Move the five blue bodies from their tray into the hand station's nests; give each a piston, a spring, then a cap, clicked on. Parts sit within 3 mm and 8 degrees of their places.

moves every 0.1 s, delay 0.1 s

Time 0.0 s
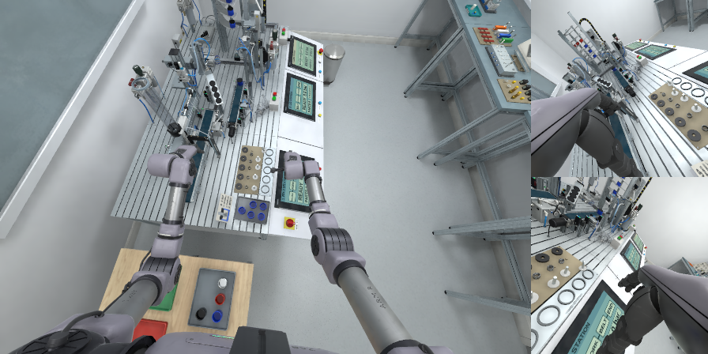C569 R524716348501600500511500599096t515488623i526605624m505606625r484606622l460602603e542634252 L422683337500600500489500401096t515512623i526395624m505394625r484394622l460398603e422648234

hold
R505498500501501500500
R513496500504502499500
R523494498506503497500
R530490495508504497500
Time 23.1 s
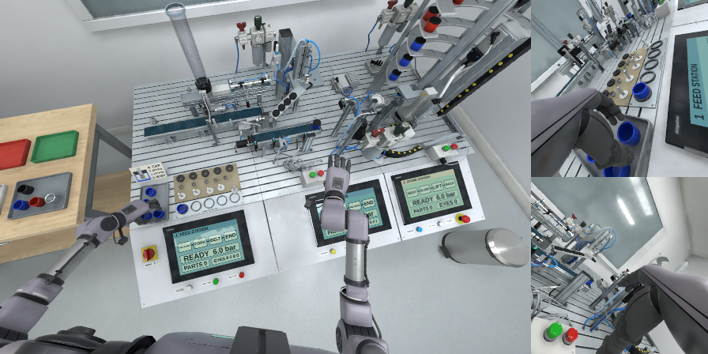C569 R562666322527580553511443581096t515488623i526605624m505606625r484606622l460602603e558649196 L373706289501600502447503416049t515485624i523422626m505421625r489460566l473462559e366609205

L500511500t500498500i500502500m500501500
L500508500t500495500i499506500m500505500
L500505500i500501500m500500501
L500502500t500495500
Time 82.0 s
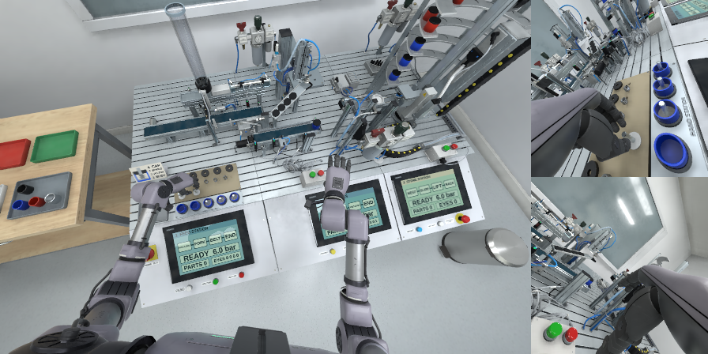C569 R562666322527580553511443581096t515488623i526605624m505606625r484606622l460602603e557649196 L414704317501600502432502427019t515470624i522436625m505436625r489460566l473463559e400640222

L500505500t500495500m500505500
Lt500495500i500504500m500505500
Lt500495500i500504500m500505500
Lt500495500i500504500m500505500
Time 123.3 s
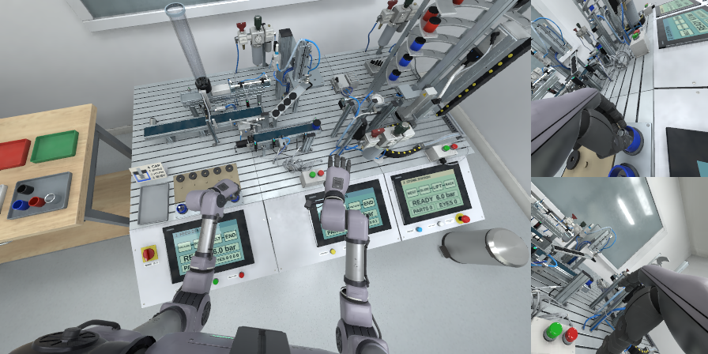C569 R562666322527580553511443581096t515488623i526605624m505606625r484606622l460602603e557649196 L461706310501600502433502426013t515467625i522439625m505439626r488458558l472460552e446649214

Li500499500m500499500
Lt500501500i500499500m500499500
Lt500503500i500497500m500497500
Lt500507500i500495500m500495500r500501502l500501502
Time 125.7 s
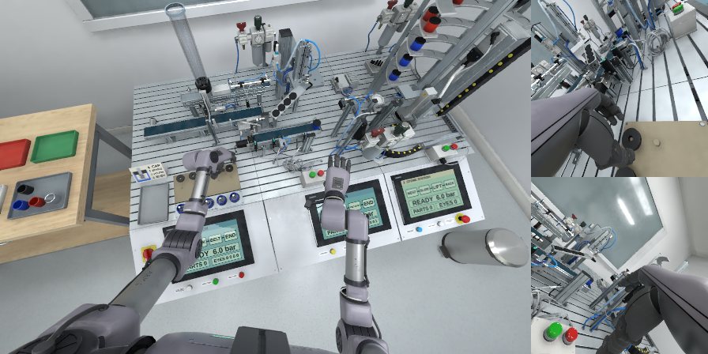C569 R562666322527580553511443581096t515488623i526605624m505606625r484606622l460602603e557649196 L452706349501600502432502426050t515486625i523421625m505421625r489460566l473462559e438640254

hold
hold
L500507500500499499500
L500514499
L500514499
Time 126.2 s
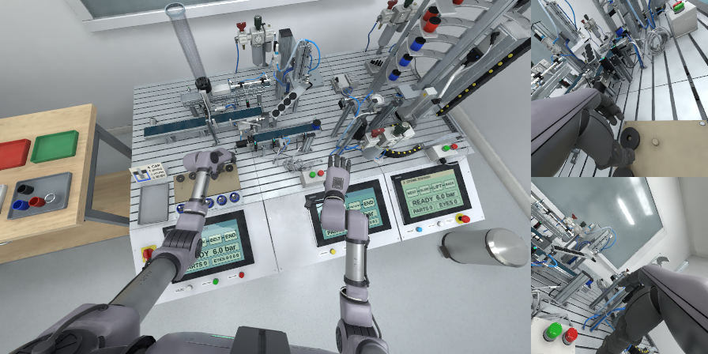C569 R562666322527580553511443581096t515488623i526605624m505606625r484606622l460602603e557649196 L452709349502600502433503426050t515486625i523421625m505421625r489460566l473462559e438640255

L500511500t500497500i500502500m500502500
L500508500t500494500i499505500m500505500
L500505500m500505500
Lt500495500i500505500m500505500
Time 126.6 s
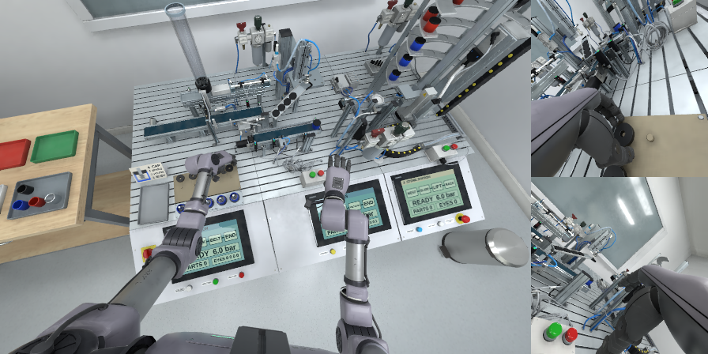C569 R562666322527580553511443581096t515488623i526605624m505606625r484606622l460602603e557649196 L452713349502600502433503426041t515481625i523425626m505425625r489460566l473462559e438639256

Lt500496500i499505500m500505500
Lt500496500i500505500m500505500
Lt500497499i500502499m500501499
Lt500492498i500503499m500502499r500500498l500500499
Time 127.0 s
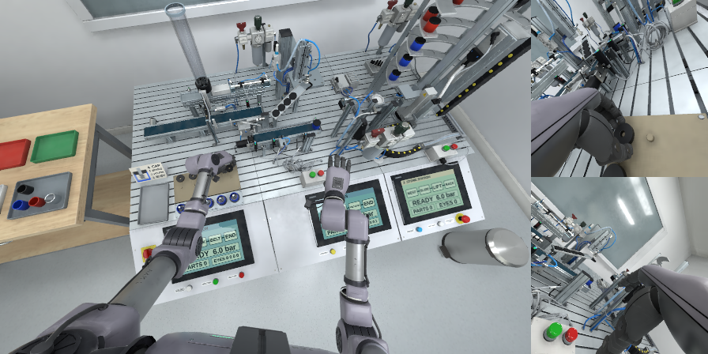C569 R562666322527580553511443581096t515488623i526605624m505606625r484606622l460602603e557649196 L452713349502600502433503426034t515479625i523429625m505429625r489460566l473462559e439639256

Lt501488497i500505499m500504498r500500497l500500497
L500499500t501488498m500506499r500500497
L500493500i499507499r500500497l500500498
L500486499t501488498i499508499m500507499r500500497l500500498
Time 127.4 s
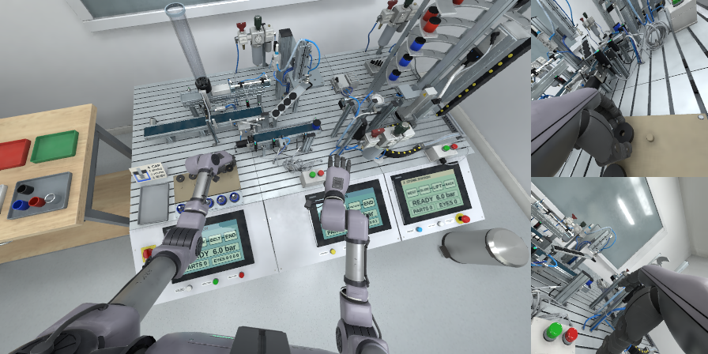C569 R562666322527580553511443581096t515488623i526605624m505606625r484606622l460602603e557649196 L452712349502600502433503426032t515476624i523429625m505429625r489460563l473462556e439639256

L501477494m500507498r500500497l500500498
L503473486t501487497r500500497l500500498
L507476472m500506498r500499497l500499498
L510482459t501488497i500506498m500505498l500499498
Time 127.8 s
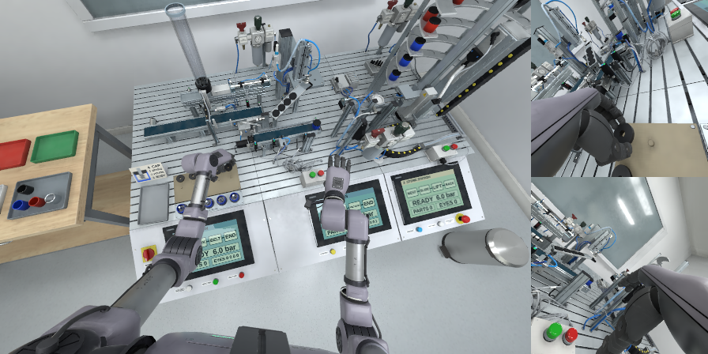C569 R562666322527580553511443581096t515488623i526605624m505606625r484606622l460602603e558649196 L453702345502600503433503426032t515477624i523430626m505430625r489460559l473462554e438642250

L511491451t501489498r500499498l500499498
L511498452t501490498m500504499r500499498
L511500454t502487498m500505499r500499499l500499499
L510501460t502486497i499507499m500506498r500499499
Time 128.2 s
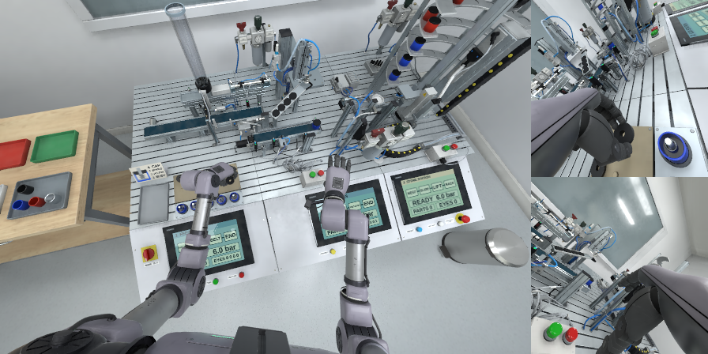C569 R562666322527580553511443581096t515488623i526605624m505606625r484606622l460602603e558649196 L458698322502600503433503426032t515477624i523430625m505430625r488458556l472461552e442649225

L508502468l500499499
L505502478
L503501486
L502501491t501488497m500505498
